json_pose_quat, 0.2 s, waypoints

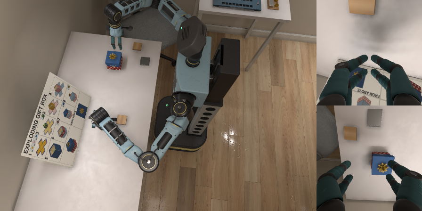R 473 -193 974, 1 0 -100, -8 100 0, 81, tips 18 -48 131, 19 49 131, -19 48 131, -19 -48 131. L 514 268 872, 30 -19 -94, -7 97 -22, 6, tips 19 11 131, 19 -11 131, -19 -12 131, -19 11 131. Base. Camera 160 630 2118, 3 -37 -93, -99 -13 2
{"right": {"position": [0.473, -0.193, 0.974], "rotation": [0.005, -0.038, 0.999, 0.000], "gripper": 0.081, "thumb": [0.018, -0.048, 0.131], "index": [0.019, 0.049, 0.131], "middle": [-0.019, 0.048, 0.131], "ring": [-0.019, -0.048, 0.131]}, "left": {"position": [0.514, 0.268, 0.872], "rotation": [0.147, -0.050, 0.982, -0.103], "gripper": 0.006, "thumb": [0.019, 0.011, 0.131], "index": [0.019, -0.011, 0.131], "middle": [-0.019, -0.012, 0.131], "ring": [-0.019, 0.011, 0.131]}, "base": [0.000, 0.000, 0.000]}

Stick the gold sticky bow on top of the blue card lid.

{"right": {"position": [0.456, -0.220, 0.986], "rotation": [0.001, -0.038, 0.999, -0.001]}, "left": {"position": [0.514, 0.269, 0.872], "rotation": [0.147, -0.050, 0.983, -0.103], "middle": [-0.019, -0.011, 0.131]}}
